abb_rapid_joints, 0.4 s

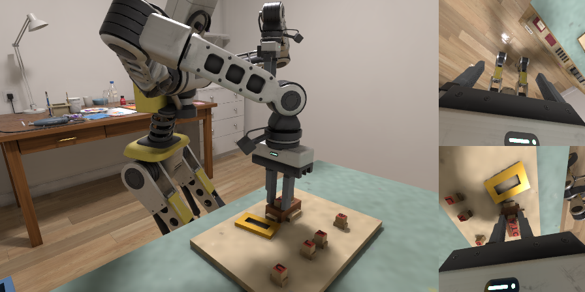R joints -49 121 29 98 -72 65 -37, 432 -383 52, 0 0 -100, -87 48 0, 26. L joints 99 22 -64 108 -71 115 -88, 337 57 258, 0 0 -100, 0 -100 0, 110. Torso joints 331. Base. Camera 481 -883 329, -32 90 -31, 94 33 -1
T_ROB_R: MoveAbsJ [-49.0,121.5,28.9,97.7,-71.5,64.6,-37.2], vmax, fine, tool0;
T_ROB_R: g_MoveTo 25.8;
T_ROB_L: MoveAbsJ [99.3,21.8,-63.6,107.8,-71.1,115.0,-87.7], vmax, fine, tool0;
T_ROB_L: g_MoveTo 110.0;
Set_torso [331.2];
Set_base [0.0,0.0,0.0];

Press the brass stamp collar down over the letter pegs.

T_ROB_R: MoveAbsJ [-47.2,120.3,30.0,97.8,-71.5,67.5,-38.0], vmax, fine, tool0;
T_ROB_R: g_MoveTo 65.8;
T_ROB_L: MoveAbsJ [99.5,21.7,-63.6,107.5,-70.9,115.1,-87.7], vmax, fine, tool0;
Set_torso [329.4];
Set_base [-0.2,0.0,0.0];
